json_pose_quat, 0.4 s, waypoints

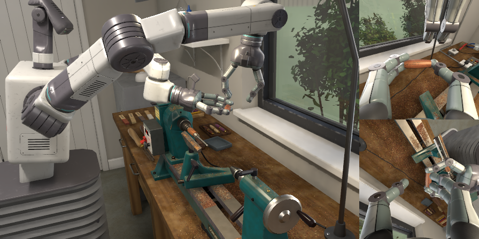R 621 -357 391, -18 12 -98, -82 53 22, 43, tips 0 -31 146, 12 29 147, -12 29 147. L 597 -313 340, 79 -56 -26, -58 -82 0, 44, tips 0 30 145, 12 -28 146, -12 -34 147. Camera 166 -1223 660, 28 90 -33, 95 -32 -8
{"right": {"position": [0.621, -0.357, 0.391], "rotation": [0.051, 0.475, -0.873, -0.098], "gripper": 0.043, "thumb": [0.000, -0.031, 0.146], "index": [0.012, 0.029, 0.147], "middle": [-0.012, 0.029, 0.147]}, "left": {"position": [0.597, -0.313, 0.340], "rotation": [0.184, 0.756, -0.240, 0.580], "gripper": 0.044, "thumb": [0.000, 0.030, 0.145], "index": [0.012, -0.028, 0.146], "middle": [-0.012, -0.034, 0.147]}}

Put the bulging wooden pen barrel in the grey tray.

{"right": {"position": [0.630, -0.388, 0.392], "rotation": [0.035, 0.491, -0.868, -0.063], "gripper": 0.044, "thumb": [0.000, -0.030, 0.146], "index": [0.012, 0.030, 0.147], "middle": [-0.012, 0.030, 0.147]}, "left": {"gripper": 0.029, "thumb": [0.000, 0.021, 0.143], "index": [0.012, -0.027, 0.146], "middle": [-0.012, -0.022, 0.145]}}
